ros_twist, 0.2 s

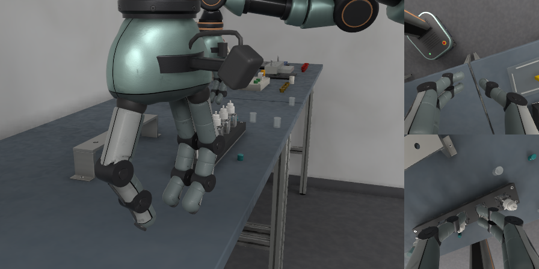R 404 -343 962, 0 -1 -100, -62 -79 1, 19, tips 0 -19 145, 12 18 146, -12 18 147. L 421 334 1012, 0 0 -100, 60 80 0, 26, tips 0 22 146, 12 -21 146, -12 -21 147. Base. Camera 374 656 1164, 5 -96 -28, -100 -5 0

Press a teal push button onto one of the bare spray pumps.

right_twist: {linear: {x: 0.026, y: -0.267, z: -0.057}, angular: {x: 0.01, y: 0.01, z: 0.38}}
right_gripper: {position: 0.022}
right_thumb: {thumb_x: 0.000, thumb_y: 0.000, thumb_z: 0.000}
right_index: {index_x: 0.000, index_y: 0.000, index_z: 0.000}
right_middle: {middle_x: 0.000, middle_y: 0.000, middle_z: 0.000}
left_twist: {linear: {x: 0.002, y: -0.005, z: 0.001}, angular: {x: 0.00, y: 0.00, z: 0.00}}
left_gripper: {position: 0.026}
left_thumb: {thumb_x: 0.000, thumb_y: 0.000, thumb_z: 0.000}
left_index: {index_x: 0.000, index_y: 0.000, index_z: 0.000}
left_middle: {middle_x: 0.000, middle_y: 0.000, middle_z: 0.000}
cmd_vel: {linear: {x: 0.000, y: 0.000}, angular: {z: 0.00}}
